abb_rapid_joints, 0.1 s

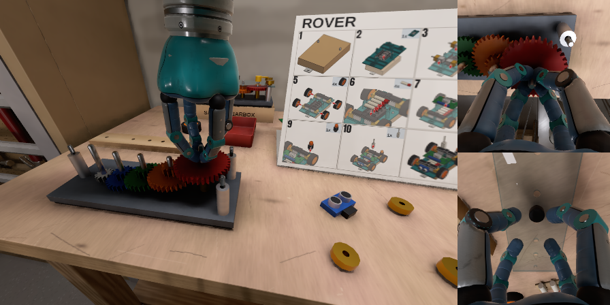R joints 51 90 -64 49 106 -79 52, 380 -740 69, 0 0 -100, 16 -99 0, 40, tips 0 -27 123, 27 0 123, 0 26 124, -27 0 124. L joints 87 24 -73 105 -95 94 37, 360 10 88, 3 6 -100, 48 -88 -4, 2, tips 0 7 123, 9 0 124, 0 -8 124, -7 0 123. Torso joints 405. Base. Head -5 31. Camera 167 -8 200, 85 -8 -52, -9 -100 0
T_ROB_R: MoveAbsJ [50.6,89.7,-64.5,49.5,106.2,-79.5,51.8], vmax, fine, tool0;
T_ROB_R: g_MoveTo 39.5;
T_ROB_R: Set_thumb [0.0,-26.5,123.3];
T_ROB_R: Set_index [26.7,0.0,122.9];
T_ROB_R: Set_middle [0.0,26.4,123.6];
T_ROB_R: Set_ring [-26.9,0.0,123.6];
T_ROB_L: MoveAbsJ [87.1,23.7,-73.3,104.9,-94.6,93.6,36.6], vmax, fine, tool0;
T_ROB_L: g_MoveTo 1.6;
T_ROB_L: Set_thumb [0.0,6.8,123.2];
T_ROB_L: Set_index [8.7,0.0,123.6];
T_ROB_L: Set_middle [0.0,-8.2,123.8];
T_ROB_L: Set_ring [-7.0,0.0,122.6];
Set_torso [405.2];
Set_base [0.0,0.0,0.0];
Set_head [-5.1,31.0];

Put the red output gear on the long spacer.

T_ROB_R: g_MoveTo 39.7;
T_ROB_R: Set_thumb [0.0,-26.6,123.3];
T_ROB_R: Set_index [26.8,0.0,122.9];
T_ROB_R: Set_middle [0.0,26.5,123.5];
T_ROB_R: Set_ring [-27.0,0.0,123.6];
T_ROB_L: MoveAbsJ [87.0,23.6,-73.5,104.8,-94.8,93.5,36.6], vmax, fine, tool0;
T_ROB_L: g_MoveTo 0.0;
T_ROB_L: Set_thumb [2.0,-6.4,114.5];
T_ROB_L: Set_index [-18.2,-2.0,103.6];
T_ROB_L: Set_middle [6.0,16.8,106.7];
T_ROB_L: Set_ring [7.1,-3.0,114.5];
Set_base [0.1,0.0,0.0];
Set_head [-4.9,31.0];
